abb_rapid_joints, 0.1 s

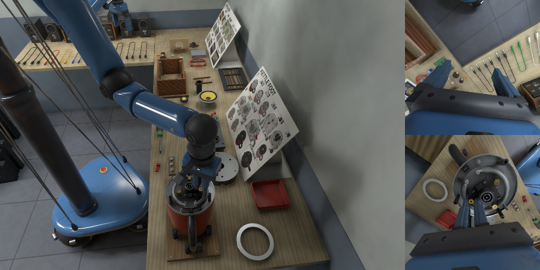R joints 84 27 72 0 -100 -106, 131 -731 217, 0 0 -100, -37 93 0, 13. L joints 12 18 97 0 -114 -3, 521 309 270, 0 0 -100, -16 99 0, 94. Torso joints 827. Base. Camera -160 -1034 841, 49 51 -70, 72 -70 0
T_ROB_R: MoveAbsJ [84.5,27.2,72.3,0.1,-99.5,-106.1], vmax, fine, tool0;
T_ROB_R: g_MoveTo 13.2;
T_ROB_L: MoveAbsJ [12.0,17.7,96.6,0.0,-114.4,-2.8], vmax, fine, tool0;
T_ROB_L: g_MoveTo 94.0;
Set_torso [826.6];
Set_base [0.0,0.0,0.0];

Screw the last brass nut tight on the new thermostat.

T_ROB_R: MoveAbsJ [84.7,27.1,72.5,0.1,-99.7,-116.8], vmax, fine, tool0;
Set_base [0.2,0.0,0.0];
